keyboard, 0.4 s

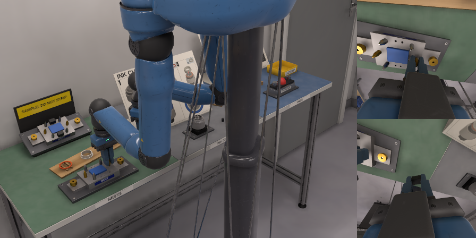R -179 851 1386, 0 100 0, 37 0 93, 25. L -310 906 1286, 0 100 0, 78 0 63, 10. Base. Camera 968, -2 50 87, 100 5 0

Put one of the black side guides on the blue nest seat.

R> x25 L> f11 s1 z15
